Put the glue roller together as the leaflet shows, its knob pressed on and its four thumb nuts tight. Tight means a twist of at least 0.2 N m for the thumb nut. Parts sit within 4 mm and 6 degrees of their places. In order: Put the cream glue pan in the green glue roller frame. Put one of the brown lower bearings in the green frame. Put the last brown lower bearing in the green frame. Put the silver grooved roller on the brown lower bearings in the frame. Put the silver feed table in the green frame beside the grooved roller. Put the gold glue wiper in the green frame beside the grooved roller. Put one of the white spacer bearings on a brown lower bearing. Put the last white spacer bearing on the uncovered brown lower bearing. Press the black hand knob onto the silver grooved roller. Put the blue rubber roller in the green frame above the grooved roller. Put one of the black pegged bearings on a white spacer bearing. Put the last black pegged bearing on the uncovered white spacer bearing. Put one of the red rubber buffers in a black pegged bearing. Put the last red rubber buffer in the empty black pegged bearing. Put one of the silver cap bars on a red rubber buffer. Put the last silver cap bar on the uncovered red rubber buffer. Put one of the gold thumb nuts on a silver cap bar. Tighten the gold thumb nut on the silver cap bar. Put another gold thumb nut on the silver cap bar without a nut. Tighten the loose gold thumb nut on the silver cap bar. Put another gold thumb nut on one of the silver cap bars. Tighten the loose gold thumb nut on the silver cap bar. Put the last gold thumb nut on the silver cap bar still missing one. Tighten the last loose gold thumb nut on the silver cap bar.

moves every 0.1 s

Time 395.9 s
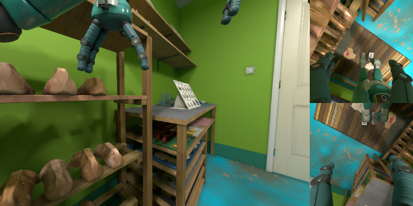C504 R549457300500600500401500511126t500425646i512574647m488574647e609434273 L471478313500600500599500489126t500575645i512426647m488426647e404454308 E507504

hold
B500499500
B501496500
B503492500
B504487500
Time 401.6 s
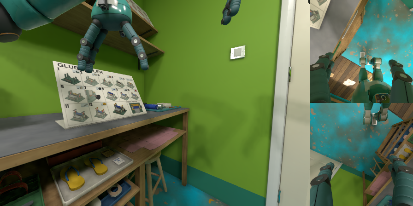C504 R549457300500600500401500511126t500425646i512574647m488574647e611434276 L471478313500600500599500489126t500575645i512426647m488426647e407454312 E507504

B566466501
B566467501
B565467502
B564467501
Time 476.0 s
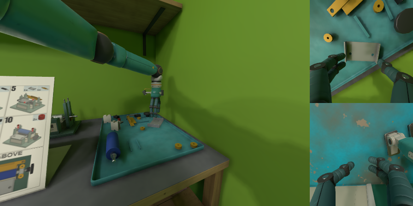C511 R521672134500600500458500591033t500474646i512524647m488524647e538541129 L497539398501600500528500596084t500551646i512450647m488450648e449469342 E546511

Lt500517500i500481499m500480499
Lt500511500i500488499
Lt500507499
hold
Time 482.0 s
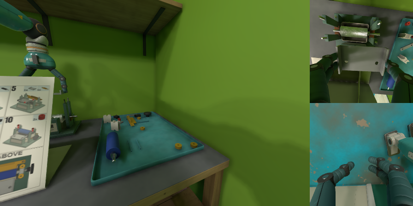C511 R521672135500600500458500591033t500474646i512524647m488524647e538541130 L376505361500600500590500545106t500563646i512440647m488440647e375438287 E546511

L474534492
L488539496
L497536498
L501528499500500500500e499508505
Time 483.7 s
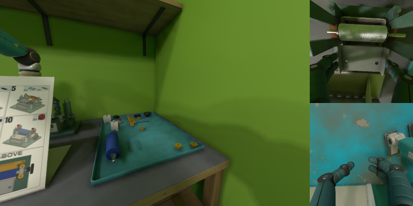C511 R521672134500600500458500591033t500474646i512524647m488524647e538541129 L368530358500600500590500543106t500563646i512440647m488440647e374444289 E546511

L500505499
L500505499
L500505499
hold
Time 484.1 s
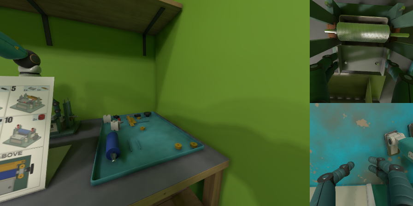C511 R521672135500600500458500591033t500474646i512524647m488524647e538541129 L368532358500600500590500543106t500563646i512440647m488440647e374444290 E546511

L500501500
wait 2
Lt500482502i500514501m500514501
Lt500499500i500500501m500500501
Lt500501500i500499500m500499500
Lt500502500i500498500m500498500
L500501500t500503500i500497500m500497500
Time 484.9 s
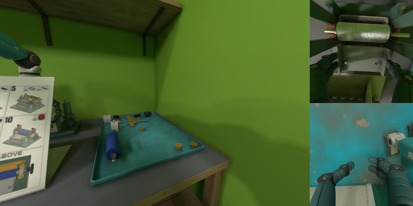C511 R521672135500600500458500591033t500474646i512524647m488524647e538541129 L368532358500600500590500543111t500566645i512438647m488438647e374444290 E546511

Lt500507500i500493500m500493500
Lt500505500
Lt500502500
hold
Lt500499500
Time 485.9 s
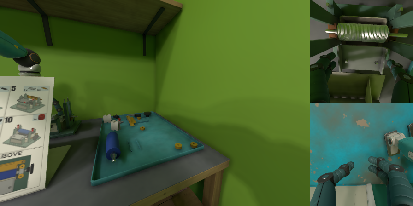C511 R521672134500600500458500591033t500474646i512524647m488524647e538541129 L369531358500600500590500544123t500571645i512431647m488431647e374443289 E546511

L500477500500497500500
L501475501e499497494
L503473503500498500500e499497496
L508475505500494500500e502495500
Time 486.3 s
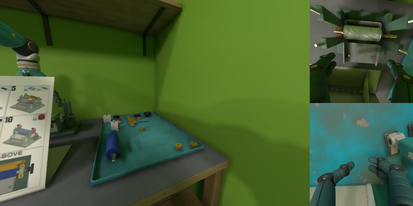C511 R521672134500600500458500591033t500474646i512524647m488524647e538541129 L369519359500600500588500547123t500571645i512431647m488431647e374441287 E546511

L514478508499489500500e504494505
L523484512499480499500
L530490516500468500500
L539496520500461500500
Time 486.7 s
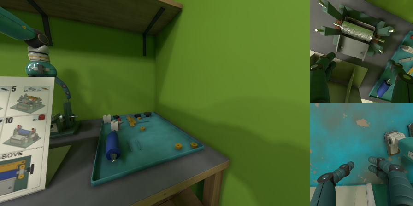C511 R521672135500600500458500591033t500474646i512524647m488524647e538541130 L378512364500600500570500572123t500571645i512431647m488431647e377438291 E546511

L547499524500459500500
L552503526500459500500e516504530
L552509526500460500500e517508532
L546511524500459499500e517509530
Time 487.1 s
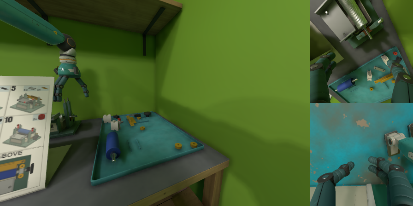C511 R521672134500600500458500591033t500474646i512524647m488524647e539541129 L400513375500600500516500599123t500571645i512431647m488431647e384439304 E546511

L536511519500458500500
L531512516500457500500
L531514517500457500500
L534518518500457500500
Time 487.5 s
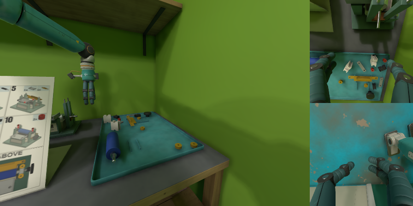C511 R522672135500600500458500591033t500474646i512524647m488524647e539541129 L415518383500600499454501589123t500571645i512431647m488431647e391443315 E546511

L537521520501457500500
L539522521501457500500
L540522522500457500500
L541522521500457500500
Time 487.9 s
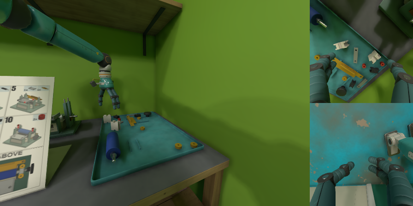C511 R521672135500600500458500591033t500474646i512524647m488524647e539541129 L432528392500600500410500543123t500571645i512431647m488431647e402451326 E546511

L541521521500457500500e532520524
L539519520500459500500e536517521
L536516519501461500500
L530513515501468500500
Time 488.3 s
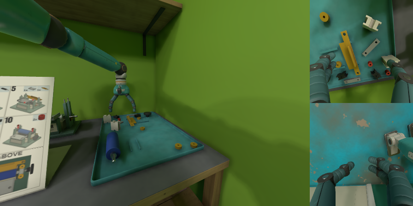C511 R521672134500600500458500591033t500474646i512524647m488524647e538541129 L448536401500600499402500482123t500571645i512431647m488431647e417460336 E546511

L522508511500477500500
L513505506500487500500
L505503502501495500500
hold
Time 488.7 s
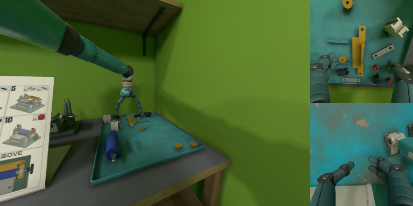C511 R521672134500600500458500591033t500474646i512524647m488524647e538541129 L455539404500600499408500461123t500571645i512431647m488431647e424463339 E546511

L499500500500500500500
hold
hold
Lt500491501i500508500m500508500
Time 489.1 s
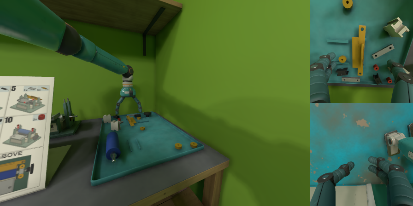C511 R521672134500600500458500591033t500474646i512524647m488524647e538541129 L455539404500600500408500460123t500571645i512431647m488431647e424463339 E546511

Lt500487501i500512500m500512500
Li500511500m500511500
Lt500493500i500511500m500511500
Lt500496500i500511500m500511500
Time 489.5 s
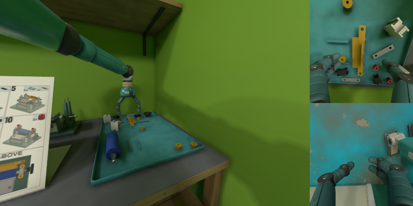C511 R521672134500600500458500591033t500474646i512524647m488524647e538541129 L455539404500600500408500460097t500558646i512444647m488444647e424463339 E546511

Lt500495500i500511500m500511500
Lt500494500i500511500m500511500
Lt500492500i500511500m500511500
Lt500491500i500512500m500512500
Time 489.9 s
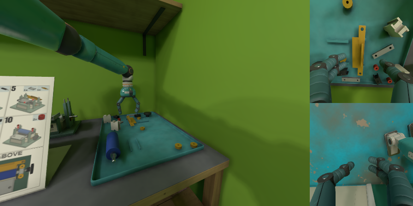C511 R521672135500600500458500591033t500474646i512524647m488524647e538541129 L455539404500600500408500460076t500551646i512458647m488458647e424463339 E546511

Lt500491500i500512500m500512500
Lt500491500i500512500m500512500
Lt500492500i500512500m500512500
Lt500489500i500513500m500513500
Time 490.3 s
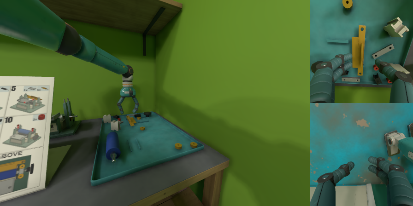C511 R521672135500600500458500591033t500474646i512524647m488524647e538541129 L455539404500600500408500460051t500540646i512472647m488472647e424463339 E546511

Lt500488500i500511500m500511500
Lt500487499i500506499m500506499
Lt500487499i500504499m500504499
Lt500497499i500503499m500503499
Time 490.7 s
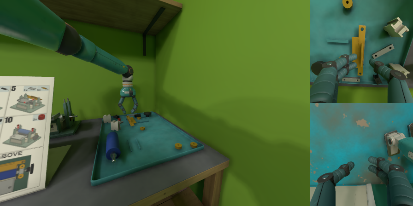C511 R521672135500600500458500591033t500474646i512524647m488524647e538541129 L455539404500600500408500460026t500525646i512482646m488482646e424463339 E546511

Lt500490496i500510497m500510497
Lt500495500i500501500m500501500
Lt500497501i500498501m500498501
Lt500499502
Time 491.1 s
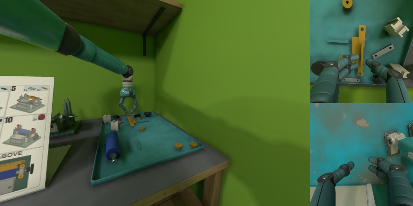C511 R521672135500600500458500591033t500474646i512524647m488524647e538541129 L455539404500600500408500460016t500519645i512486646m488486646e424463339 E546511

Lt500494498i500504499m500504499
Lt500499500i500499500m500499500
hold
Li500497501m500497501
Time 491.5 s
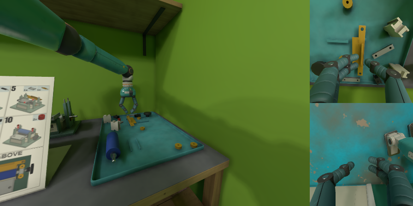C511 R521672135500600500458500591033t500474646i512524647m488524647e538541129 L455539404500600500408500460015t500517645i512485646m488485646e424463339 E546511

hold
hold
hold
L500505500
L499513501
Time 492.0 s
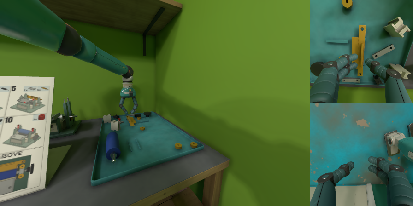C511 R521672135500600500458500591033t500474646i512524647m488524647e538541129 L455541404500600500408500460017t500518645i512484647m488484647e424463339 E546511

L498520502500499501500
L499522501
L500519500
L500513500
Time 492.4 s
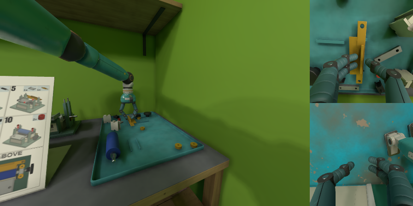C511 R521672135500600500458500591033t500474646i512524647m488524647e538541129 L454549405499600500409499459017t500518645i512484647m488484647e426468340 E546511

L500508500
L500504500
L500501500
hold
hold
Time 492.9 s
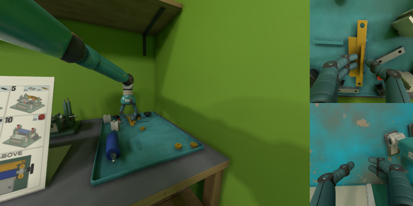C511 R521672135500600500458500591033t500474646i512524647m488524647e538541129 L454551405500600500409500460017t500518645i512484647m488484647e426469340 E546511

Lt500496500i500505500m500505500
hold
Lt500496500i500505500m500505500
Lt500496500i500501500m500501500
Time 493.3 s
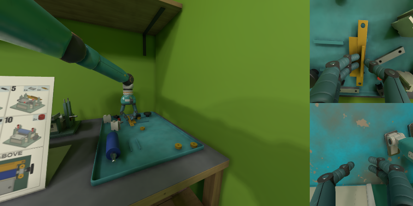C511 R521672134500600500458500591033t500474646i512524647m488524647e538541129 L454550405500600500409500460010t500514645i512487647m488487647e426469340 E546511

Lt500496500
Lt500496498i500505498m500504498
Lt500486493i500514494m500514494
Lt500476486i500522490m500522490
Lt500473483i500524488m500524488
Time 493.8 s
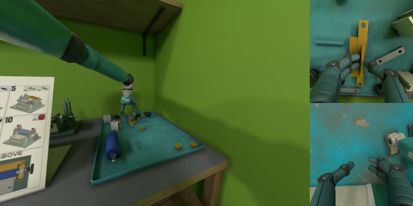C511 R521672135500600500458500591033t500474646i512524647m488524647e538541129 L454550405500600500409500460005t500510644i512488647m488488647e426469340 E546511

L499501500500500500500t500474484
Lt500476486m500524488
Li500525487m500525487
L500498500500501501500
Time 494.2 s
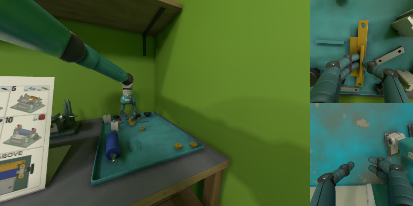C511 R521672135500600500458500591033t500474646i512524647m488524647e538541130 L454550405501600500409501460004t500509643i512488647m488488647e426468340 E546511

L500487500
L498475499500501501500
L494465498500502500500
L485464494500507500500
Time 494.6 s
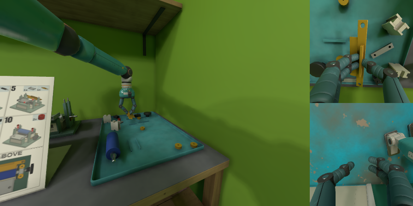C511 R521672135500600500458500591033t500474646i512524647m488524647e538541129 L452538404500600501407500463003t500508642i512487647m488487647e423463338 E546511

L473467491501515500500
L463468485501521501500
L457467479501524501500
L453467476500525501500
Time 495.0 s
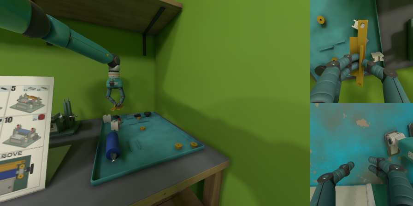C511 R521672135500600500458500591033t500474646i512524647m488524647e538541129 L436524397499600503400499494003t500508642i512487647m488487647e407453330 E546511

L450467476500525501500
L447467478501526502500
L445468480501528502500
L443472483500529502500e475487469
